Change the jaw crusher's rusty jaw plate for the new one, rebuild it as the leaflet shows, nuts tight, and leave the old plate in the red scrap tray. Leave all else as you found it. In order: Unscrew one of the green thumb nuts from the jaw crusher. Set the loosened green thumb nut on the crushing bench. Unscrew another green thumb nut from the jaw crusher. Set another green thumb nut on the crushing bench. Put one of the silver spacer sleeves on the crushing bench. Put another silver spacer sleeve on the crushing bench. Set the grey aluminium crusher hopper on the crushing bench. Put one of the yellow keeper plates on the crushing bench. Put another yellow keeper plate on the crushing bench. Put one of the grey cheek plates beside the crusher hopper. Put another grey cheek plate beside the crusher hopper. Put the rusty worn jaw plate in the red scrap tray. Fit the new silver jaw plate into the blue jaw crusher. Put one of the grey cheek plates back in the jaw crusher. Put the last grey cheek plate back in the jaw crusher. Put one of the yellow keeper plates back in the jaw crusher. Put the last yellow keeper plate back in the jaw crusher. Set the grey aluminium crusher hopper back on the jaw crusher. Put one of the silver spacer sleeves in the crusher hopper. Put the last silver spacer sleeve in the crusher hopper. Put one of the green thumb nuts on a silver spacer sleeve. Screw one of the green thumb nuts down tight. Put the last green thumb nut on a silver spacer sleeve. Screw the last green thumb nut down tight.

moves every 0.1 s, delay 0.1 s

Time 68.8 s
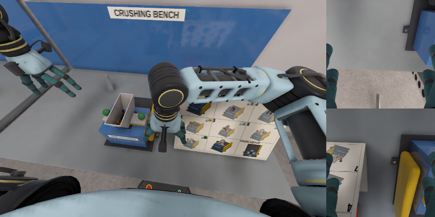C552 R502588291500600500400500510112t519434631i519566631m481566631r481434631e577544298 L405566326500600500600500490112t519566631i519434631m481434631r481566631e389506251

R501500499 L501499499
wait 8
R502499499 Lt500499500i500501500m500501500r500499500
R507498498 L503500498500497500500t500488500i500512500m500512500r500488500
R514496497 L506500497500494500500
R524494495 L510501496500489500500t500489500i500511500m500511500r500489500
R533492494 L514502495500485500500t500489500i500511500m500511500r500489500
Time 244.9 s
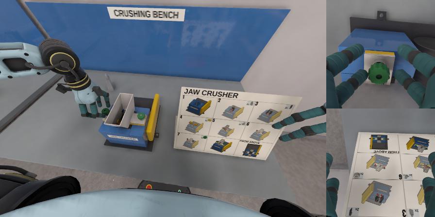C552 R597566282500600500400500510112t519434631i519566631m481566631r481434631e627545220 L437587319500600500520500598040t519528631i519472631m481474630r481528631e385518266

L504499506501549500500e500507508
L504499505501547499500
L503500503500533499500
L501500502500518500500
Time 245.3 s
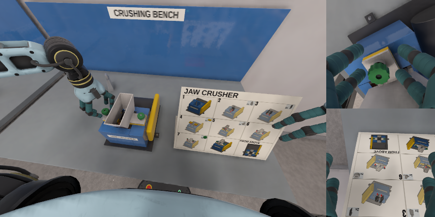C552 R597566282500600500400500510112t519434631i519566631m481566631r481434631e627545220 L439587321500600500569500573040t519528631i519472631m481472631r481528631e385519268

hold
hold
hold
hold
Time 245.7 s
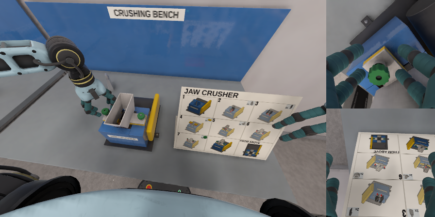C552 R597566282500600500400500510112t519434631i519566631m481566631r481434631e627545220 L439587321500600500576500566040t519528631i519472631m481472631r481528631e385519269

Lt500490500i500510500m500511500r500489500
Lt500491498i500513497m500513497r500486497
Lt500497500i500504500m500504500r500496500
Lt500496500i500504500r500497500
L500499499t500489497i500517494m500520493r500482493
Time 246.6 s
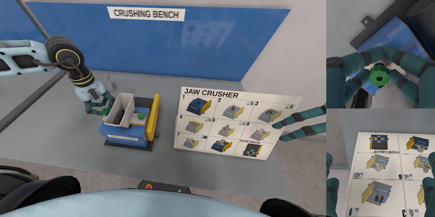C552 R597566282500600500400500510112t519434631i519566631m481566631r481434631e627545220 L439587321500600500575500566000t519507626i519498623m481480631r481517630e385519269

L497499496500476499500m500503501r500501502
L496499494500462500500i500485507m500504501
L496500492500454500500m500506500
L496500492500452500500m500507499r500498500
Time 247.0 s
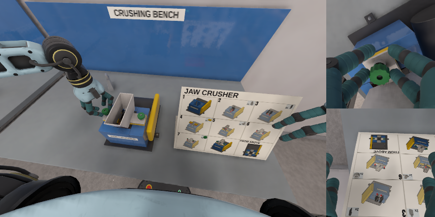C552 R597566282500600500400500510112t519434631i519566631m481566631r481434631e627545220 L438587320500600500549500587017t519517631i519484631m481479632r481520632e384519267

L497500492500451500500m500507498r500497499
L499500492500450500500m500508498e500496494
L500500491500450501500r500496499
L501500491500450501500m500509497r500496499
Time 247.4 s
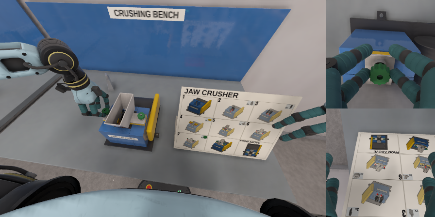C552 R597566282500600500400500510112t519434631i519566631m481566631r481434631e627545221 L437587317500600501494499600019t519517631i519483631m481479632r481520632e384518264

L502499491500450500500
L502499493500459500500m500509497r500495499
L501499495500474500500m500510497
Lr500494498
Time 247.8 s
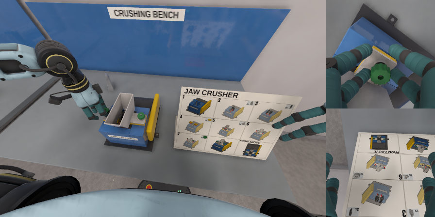C552 R597566282500600500400500510112t519434631i519566631m481566631r481434631e627545221 L438587315500600501449499586019t519517631i519482631m481480632r481520632e385515262

Lm500510497r500493498
Lm500510496r500492497
Lm500511496
L500500500500503500500t500506501i500494500m500505497r500498498
L499500502500516500500t500511500i500489500m500499497r500504498
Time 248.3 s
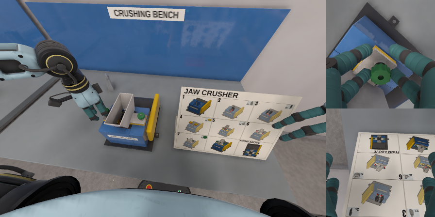C552 R597566282500600500400500510112t519434631i519566631m481566631r481434631e627545221 L438587315500600501446499584019t519517631i519482631m481480631r481520632e385514262

L498500505500531500500m500497497r500505498
L497500506500542500500i500494500m500496498r500505498
L497500507500547500500t500502500m500496499r500505500
L499500506500549500500m500496501r500504501
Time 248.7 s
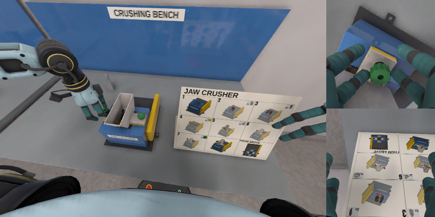C552 R597566282500600500400500510112t519434631i519566631m481566631r481434631e627545220 L437587317500600500478500597040t519528631i519473631m481477629r481525630e384517264

L500500507500549500500m500496502
L501500506500549500500
L502500507500549500500e499507508
L503500506500549499500m500499501
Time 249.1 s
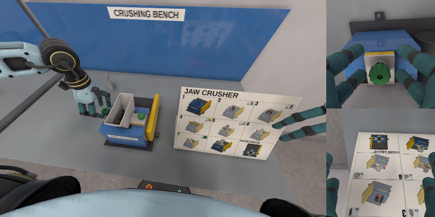C552 R597566282500600500400500510112t519434631i519566631m481566631r481434631e627545220 L437587319500600500534500594040t519528631i519472631m481473630r481528631e384518266

L504500506500547499500
L503500504501533499500
L502499502501518500500
hold
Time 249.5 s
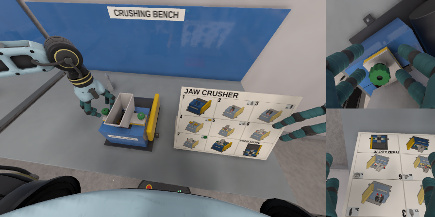C552 R597566282500600500400500510112t519434631i519566631m481566631r481434631e627545220 L439587321500600500573500568040t519528631i519472631m481472631r481528631e385519268

hold
hold
hold
Lt500489500i500505500m500511500r500489500
hold
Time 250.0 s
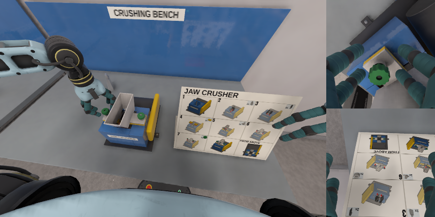C552 R597566282500600500400500510112t519434631i519566631m481566631r481434631e627545220 L439587321500600500575500566037t519526631i519473631m481474631r481527631e385519268

Lt500495500i500505500m500506500r500494500
Lt500497500i500505500m500500499r500496500
Li500505500m500500499r500501500
Lt500497499i500504499m500507498r500495499
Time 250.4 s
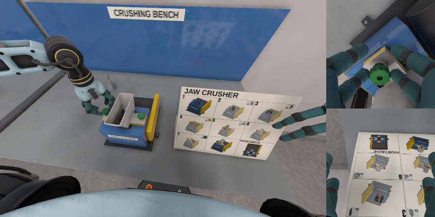C552 R597566282500600500400500510112t519434631i519566631m481566631r481434631e627545220 L439587321500600500575500566023t519518631i519479631m481477631r481521631e385519268

Lt500491496i500514495m500519494r500484494
Lt500484493i500524489m500529488r500473488
L499500498500492500500t500485493i500524488m500531486r500472486
L497500496500476500500t500492497i500512494m500527488r500475489
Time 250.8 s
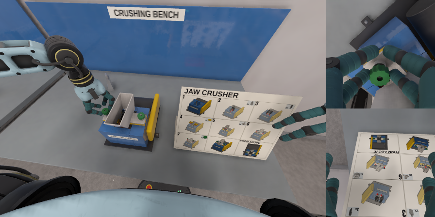C552 R597566282500600500400500510112t519434631i519566631m481566631r481434631e627545220 L439587321500600500574500567000t519507626i519495625m481480631r481519631e385519268

L496500494500462500500t500511505i500487506m500503500r500498501
L496500492500454500500
L497500491500452500500m500504500
L498500491500451500500m500506499r500496500e498498493
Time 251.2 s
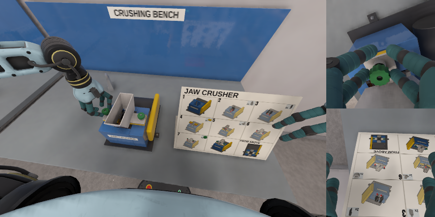C552 R597566282500600500400500510112t519434631i519566631m481566631r481434631e627545220 L437587319500600501536499593016t519517631i519485630m481478632r481520632e384518266

L499500491500451500500m500507499
L500500492500451500500m500507499r500495499
L501500491500451500500m500508498
L502499492500450500500r500494498
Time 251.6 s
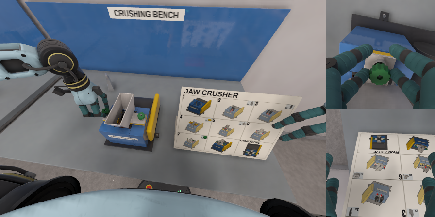C552 R597566282500600500400500510112t519434631i519566631m481566631r481434631e627545221 L437587317500600501480499598019t519518631i519483631m481479632r481520632e384517264

L502498493500459500500m500509498
L501499495499474500500r500493498
Lm500510497r500493497
L500499499m500510497
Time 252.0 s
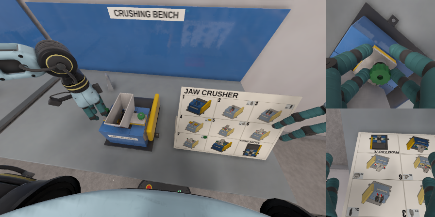C552 R597566282500600500400500510112t519434631i519566631m481566631r481434631e627545221 L438587315500600500446500584019t519518631i519483631m481480632r481520632e385515262

Lm500511497r500492497
hold
Lm500511496r500491497
Lm500512496
L499497499r500490497
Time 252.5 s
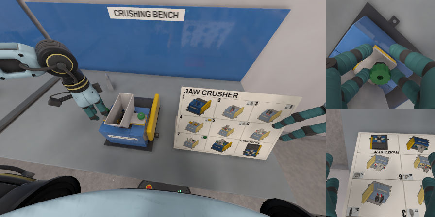C552 R597566282500600500400500510112t519434631i519566631m481566631r481434631e627545221 L438587315500600500446500584019t519518631i519483631m481480632r481520631e385515262

L499495499m500513496
L500493499m500513495
L500492499r500489497
L500491499m500514495r500489496
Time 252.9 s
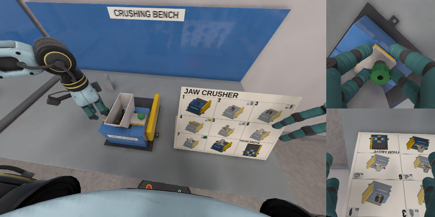C552 R597566282500600500400500510112t519434631i519566631m481566631r481434631e627545220 L438585315500600500446500584019t519518631i519483631m481481632r481520632e385514262

L499492500r500488496
L500492500m500514495
L500494500r500487496
Lr500486496
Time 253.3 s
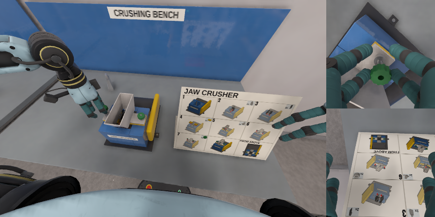C552 R597566282500600500400500510112t519434631i519566631m481566631r481434631e627545220 L438582315500600500446500584019t519518631i519483631m481481631r481520632e385514261

L500498499m500514495r500486495
Lm500515495r500485495
hold
Lr500484495
hold
L495499498501501500500m500516494
L488499498501504500500r500483494
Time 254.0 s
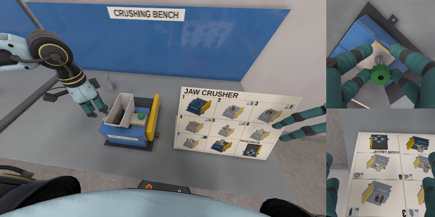C552 R597566282500600500400500510112t519434631i519566631m481566631r481434631e627545220 L438582315500600500446500584019t519518631i519483631m481481631r481520632e385514261

L477499497500507500500e484523488
L466499497500510500500r500482494
L456501495500513500500m500517494
L450503494500515501500r500482493e478548475
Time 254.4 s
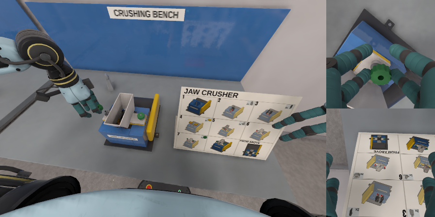C552 R597566282500600500400500510112t519434631i519566631m481566631r481434631e626545220 L430581315501600501453500588019t519518631i519483631m481481631r481520632e378524255

L452509492500518501500r500481493
L456515491500520502500m500518494
L462523489500520502500
L468531489500520501500m500518493r500480493
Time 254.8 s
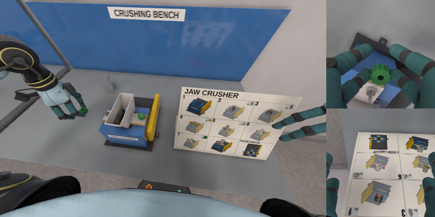C552 R597566282500600500400500510112t519434631i519566631m481566631r481434631e627545220 L415585313501600501472499596019t519518631i519483631m481481631r481520632e376529245

L475538489500520501500r500480492
L481542488500520501500m500519493
L485545487500520501500r500480492
L488546487500519501500r500479492
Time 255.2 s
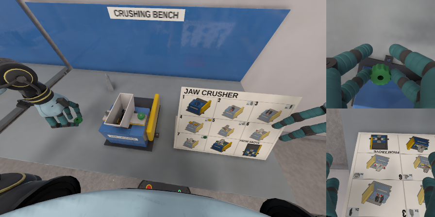C552 R597566282500600500400500510112t519434631i519566631m481566631r481434631e627545220 L406598310501600500495500600019t519518631i519483631m481481632r481519631e377526241

L491548489500516501500m500520492
L494550491501512500500
L496548493
L498543494r500478491
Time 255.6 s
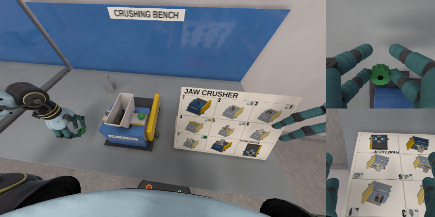C552 R597566282500600500400500510112t519434631i519566631m481566631r481434631e627545220 L403615307501600500513500599019t519518631i519483631m481481632r481519631e376528243

L499534496m500521492
L500526498500500501500
L500516499m500521491
Lr500477491
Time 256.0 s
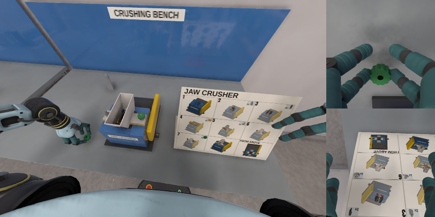C552 R597566282500600500400500510112t519434631i519566631m481566631r481434631e627545220 L403626306500600500514500599019t519518631i519483631m481481632r481519631e375532246

Lm500522491
Lr500477490
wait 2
Lm500523490r500476490
L500500500
L500501499
L500502499
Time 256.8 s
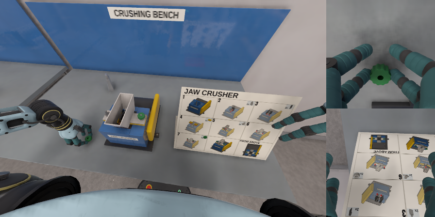C552 R597566282500600500400500510112t519434631i519566631m481566631r481434631e627545220 L403628306500600500514500599019t519518631i519483631m481481631r481519631e375533247

L500502498m500524490r500475489
L501502499
L501503499m500524489
hold
